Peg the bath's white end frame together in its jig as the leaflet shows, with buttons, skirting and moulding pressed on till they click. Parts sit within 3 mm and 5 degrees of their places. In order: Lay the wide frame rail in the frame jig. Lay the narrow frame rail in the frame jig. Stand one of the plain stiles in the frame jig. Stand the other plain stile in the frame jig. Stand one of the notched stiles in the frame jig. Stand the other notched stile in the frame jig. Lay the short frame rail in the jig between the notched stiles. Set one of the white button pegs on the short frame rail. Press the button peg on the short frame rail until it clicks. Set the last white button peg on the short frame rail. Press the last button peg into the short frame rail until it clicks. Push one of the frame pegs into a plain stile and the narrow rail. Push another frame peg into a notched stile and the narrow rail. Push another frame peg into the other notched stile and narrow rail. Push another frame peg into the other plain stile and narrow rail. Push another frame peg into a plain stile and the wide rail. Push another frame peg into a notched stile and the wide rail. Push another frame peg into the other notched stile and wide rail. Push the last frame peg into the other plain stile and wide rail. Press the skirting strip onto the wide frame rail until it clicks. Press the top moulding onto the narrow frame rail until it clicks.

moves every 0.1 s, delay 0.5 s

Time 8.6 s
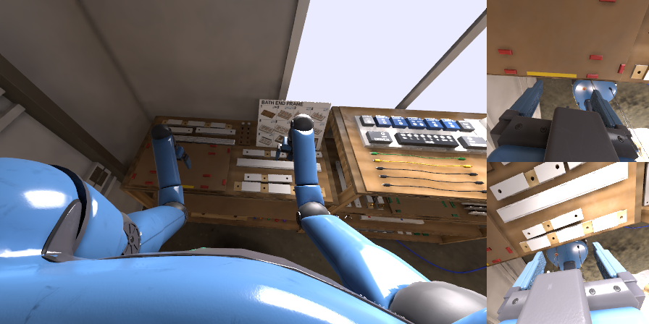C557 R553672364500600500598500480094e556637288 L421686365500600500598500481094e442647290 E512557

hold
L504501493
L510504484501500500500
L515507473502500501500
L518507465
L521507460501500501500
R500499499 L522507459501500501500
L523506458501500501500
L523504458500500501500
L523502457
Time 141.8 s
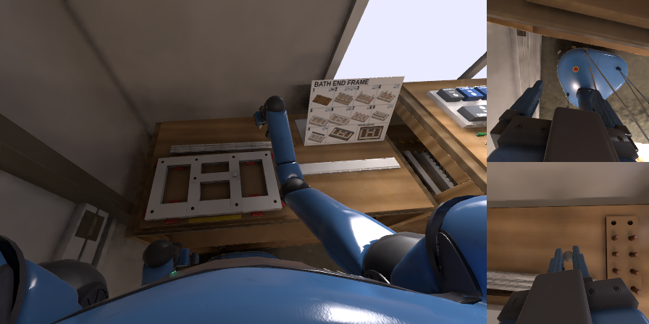C556 R517654409484585551595500530020e542634306 L444693265500600500600500509094e455635185 E496556

R461501465500492500500
R461500464500491501500
R461499463499491501500
R462498463499492500500
R462498464500492500500
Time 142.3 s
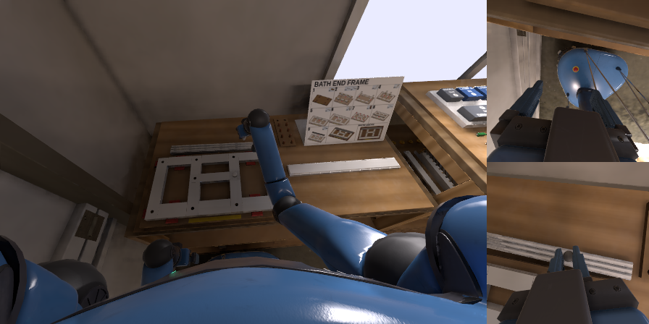C556 R496654389477585548589499545020e537640295 L444693265500600500600500509094e455635185 E496556

R462497464500492500500
R463496463499492500500
R463497464499491500500
R463499466500491500500
R466500467500492501500
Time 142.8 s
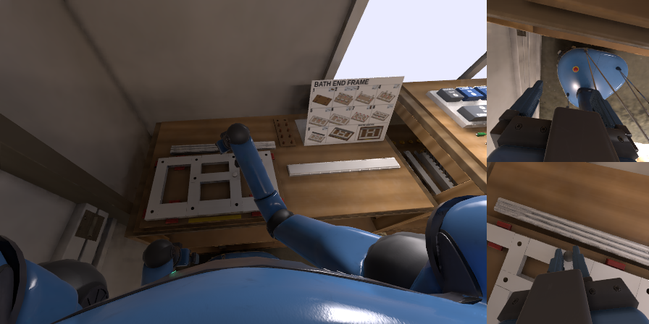C556 R475653369469585543581500558020e531644286 L444693265500600500600500509094e455634185 E496556

R471501470500492501500
R477505477500492500500
R484507484499493500500
R491505492
hold
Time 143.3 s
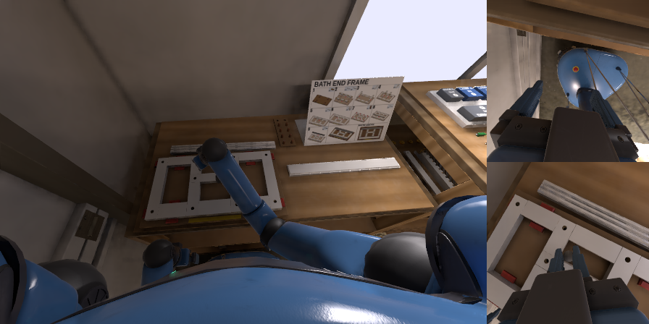C556 R455652349463585538571500570020e526644279 L444693265500600500600500509094e455634185 E496556

hold
hold
hold
hold
R501499500
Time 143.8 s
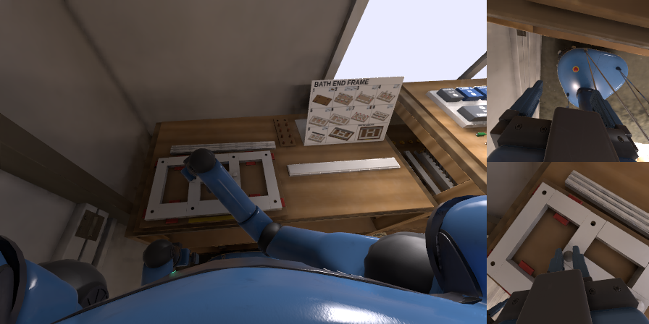C556 R448654341459585533564501577020e524645277 L444693265500600500600500509094e455634185 E496556

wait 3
R500504499
R500509499
R500509499
R500506500
R500505500
R500504500
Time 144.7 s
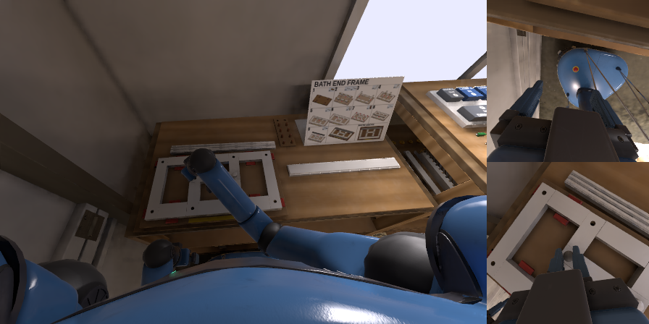C556 R448655341459585534564501577020e524645276 L444693265500600500600500509094e455634185 E496556

R500504500
R500504500
hold
hold
R500502500
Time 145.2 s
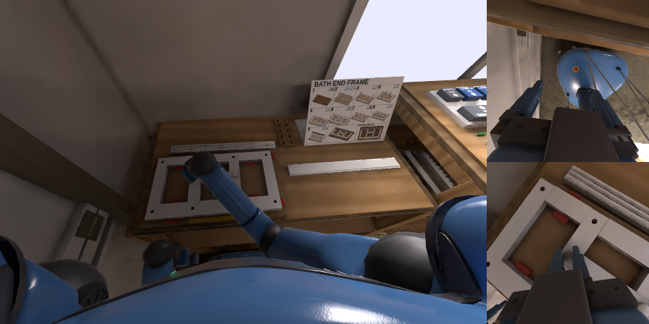C556 R448658341459585534564501577020e525645276 L444693265500600500600500509094e455634186 E496556

R500504500
R500505500
R500504500500499500515
R500502500500499500508
R500502500
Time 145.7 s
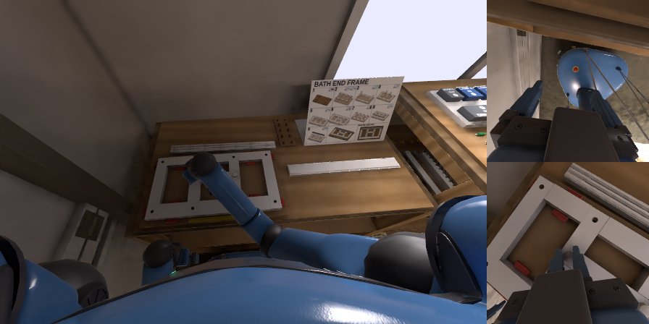C556 R448659341459585533564501577020e526646275 L444693265500600500600500509094e455634186 E496556

hold
hold
hold
R500498500
R500493500
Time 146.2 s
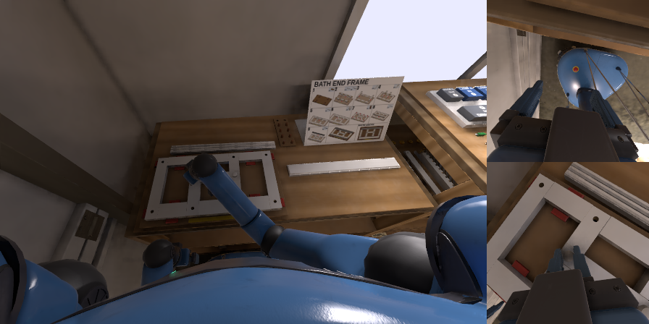C556 R448660341459585533564500577035e526646275 L444693265500600500600500509094e455635185 E496556

R501489501
R504492509
R508498515
R507503511
R502505503
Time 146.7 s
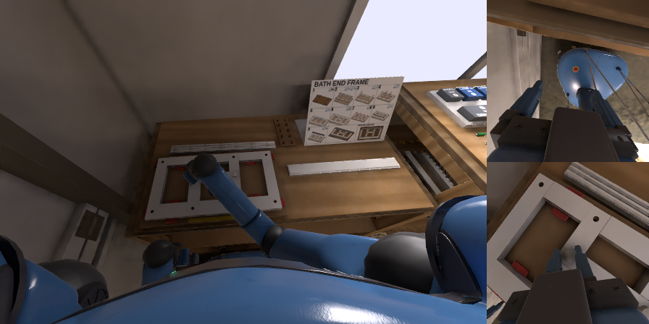C556 R448659341459585533564500577028e526646275 L444693265500600500600500509094e455634185 E496556

R500507500
R500510500
R500512500
R500513501
R499511501
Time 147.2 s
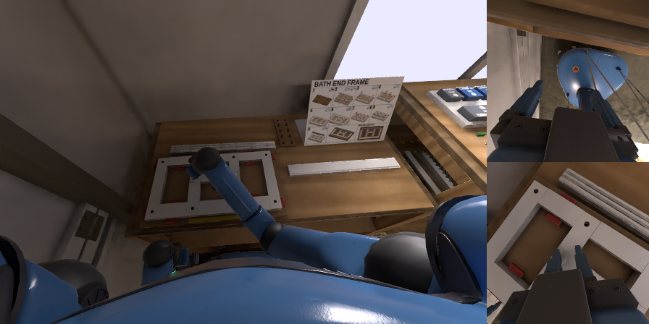C556 R450658345459585533564501577028e526645277 L444693265500600500600500509094e455634185 E496556

hold
hold
R501498503500501498500
R505487506500502498500
R516480516501504500500
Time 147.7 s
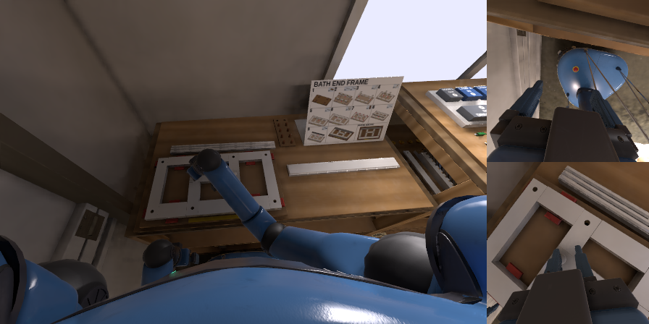C556 R450660346458584533563501577028e526646277 L444693265500600500600500509094e454635186 E496556

R530482524500507500500
R538488529500508500500
R541494532500508500500
R541499533500509500500
R539501533500509500500
R539502533500509499500
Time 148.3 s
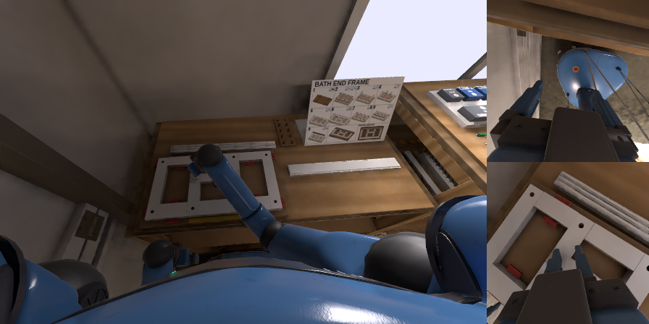C556 R456654350460585535567500574028e527644280 L445693265500600500600500508094e455634185 E496556

R540502532501509499500
R540502533501509500500
R540502534500509500500
R539503533500509500500
R538504533500509500500
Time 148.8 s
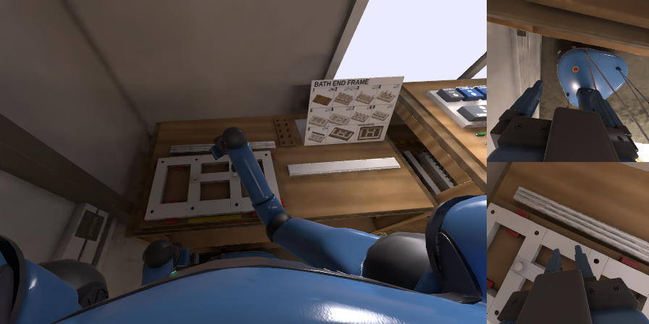C556 R477652368467585541578501562028e533644287 L444693265500600500600500509094e455634185 E496556

R539502534501508499500
R541501534501508499500
R542501534500509500500
R541502534500509500500
R540503533501509500500
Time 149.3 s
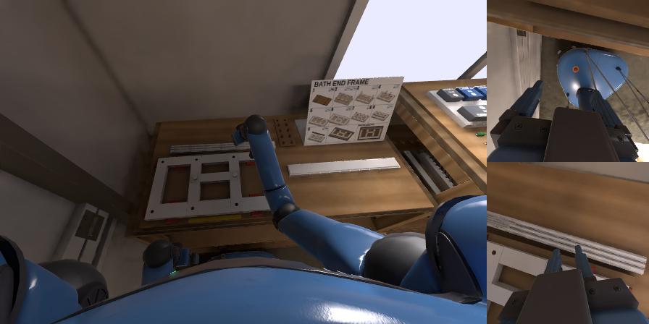C556 R499654387474585546588501548028e539641295 L444693265500600500600500509094e455634185 E496556

R539503532501509500500
R540503532500509500500
R540503530500509499500
R537504527500509499500
R532505524501509500500
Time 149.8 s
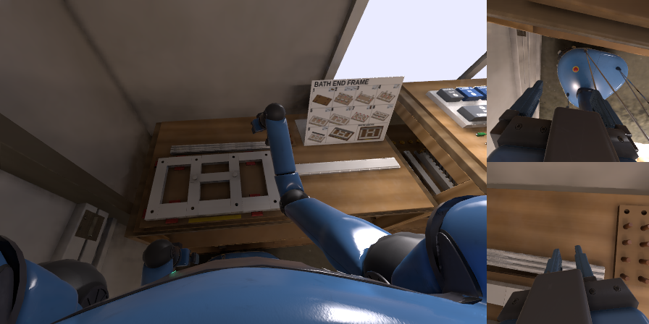C556 R521655406482585550594500534028e546635305 L444693265500600500600500509094e455634185 E496556

R524507520501508500500
R516508514500507500500
R508505507
hold
R500500500
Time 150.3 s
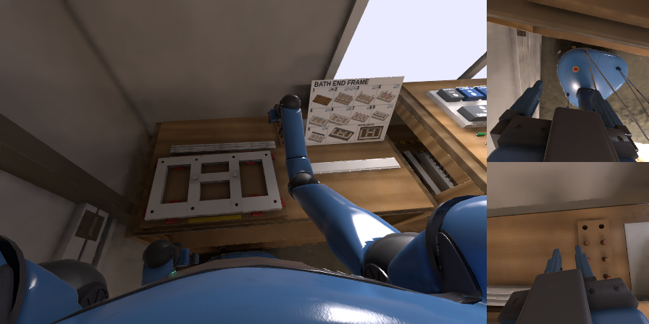C556 R542657423491585552599500517028e552626315 L444693265500600500600500509094e455634185 E496556

hold
hold
R500505500500501500500
R501511501
R500512500
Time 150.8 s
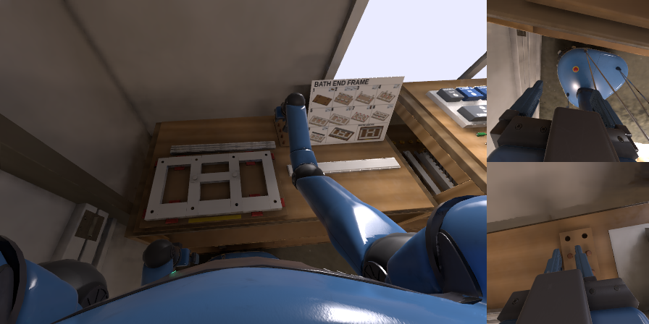C556 R549660428495585553600500509028e553624318 L444693265500600500600500509094e455634185 E496556

R500510500501500499472
R500506500
R500503499500500500500
hold
R500500500
hold
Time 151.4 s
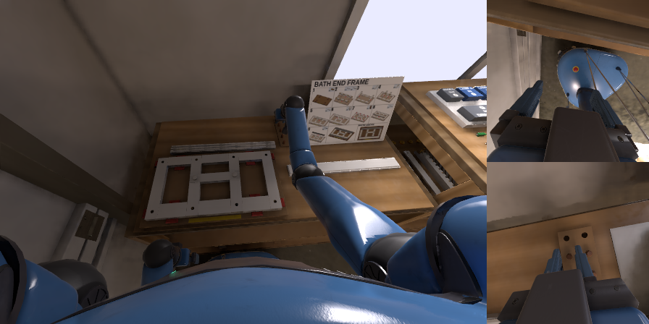C556 R549664428495585553600500509028e553624318 L444693265500600500600500509094e455634185 E496556

hold
hold
hold
R498486499
R494474497500499500500
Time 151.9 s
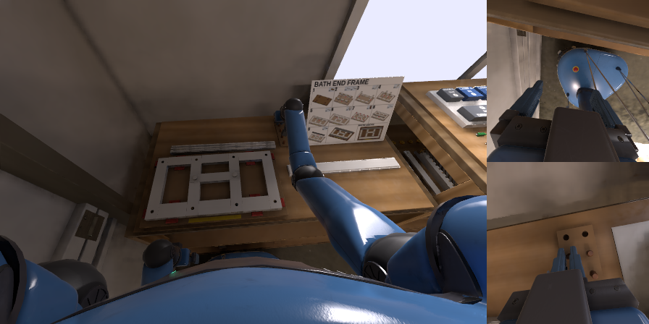C556 R549666428496585553600500509010e553624317 L444693265500600500600500509094e455634185 E496556

R479473490500497500500
R464479483500495500500
R455487479500493500500
R453493478499492500500
R452496478499492500500
R452497478500493500500
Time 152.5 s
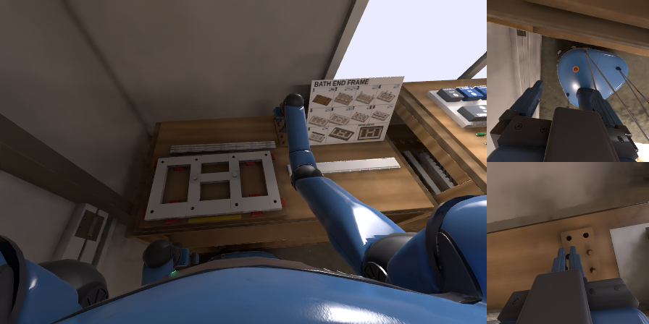C556 R545657426495584553599500511010e551625317 L444693265500600500600500509094e454634185 E496556

R452498478500493500500
R452498479500492501500
R451499479500492501500
R451500478500492500500
R451499479499493500500
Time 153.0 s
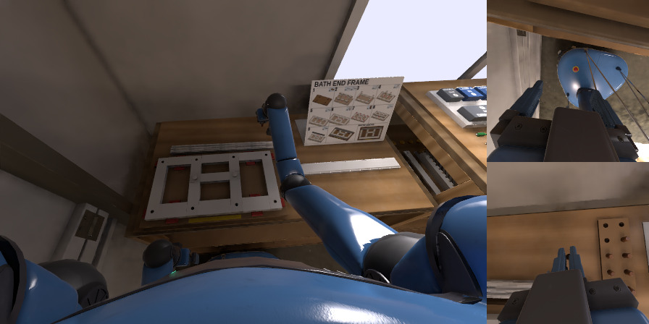C556 R516653413487585552597499525010e542631310 L444693265500600500600500509094e455634185 E496556

R451499479499493500500
R451498479500492500500
R451498478500492500500
R451498479500493501500
R450499479500493501500
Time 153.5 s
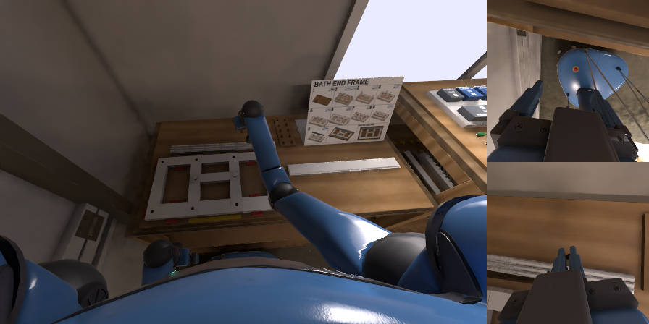C556 R492652402480585549593500537010e532633305 L444693265500600500600500509094e455634185 E496556

R450500479500492500500
R451500477500492500500
R451499476500492500500
R451498476500492500500
R452498477500493501500
